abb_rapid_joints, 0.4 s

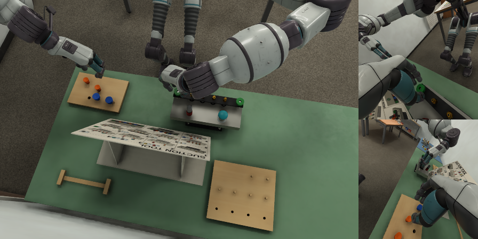R joints 141 66 -94 119 117 -62 -31, 611 -183 956, 0 0 -100, 17 99 0, 40, tips 22 28 153, 34 89 154, 9 88 155. L joints -33 127 73 107 136 -73 -72, 626 154 933, 0 1 -100, 47 88 1, 31, tips 21 -32 153, 33 -83 154, 9 -84 154. Torso joints 274. Base. Camera 1054 271 1772, -35 -10 -93, -19 98 -3
T_ROB_R: MoveAbsJ [140.6,65.9,-94.1,119.1,117.5,-62.1,-30.7], vmax, fine, tool0;
T_ROB_R: g_MoveTo 40.1;
T_ROB_R: Set_thumb [21.5,27.9,152.9];
T_ROB_R: Set_index [33.9,88.6,154.3];
T_ROB_R: Set_middle [9.2,88.2,154.5];
T_ROB_L: MoveAbsJ [-33.1,127.4,72.7,107.1,136.3,-72.7,-72.2], vmax, fine, tool0;
T_ROB_L: g_MoveTo 31.1;
T_ROB_L: Set_thumb [20.9,-32.1,153.5];
T_ROB_L: Set_index [33.3,-83.5,154.5];
T_ROB_L: Set_middle [8.7,-83.8,154.1];
Set_torso [274.2];
Set_base [0.0,0.0,0.0];

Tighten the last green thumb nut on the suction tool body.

T_ROB_R: MoveAbsJ [140.0,65.8,-94.5,119.1,117.1,-61.7,-30.8], vmax, fine, tool0;
T_ROB_R: g_MoveTo 40.0;
T_ROB_R: Set_thumb [21.6,27.9,152.8];
T_ROB_R: Set_index [33.1,88.9,154.4];
T_ROB_R: Set_middle [9.2,88.1,154.5];
T_ROB_L: MoveAbsJ [-27.9,120.3,67.3,116.9,123.0,-53.2,-37.8], vmax, fine, tool0;
T_ROB_L: g_MoveTo 30.7;
T_ROB_L: Set_thumb [20.8,-32.2,153.5];
T_ROB_L: Set_index [33.3,-83.9,154.5];
T_ROB_L: Set_middle [8.6,-83.0,154.0];
Set_torso [280.1];
Set_base [0.0,0.1,0.0];
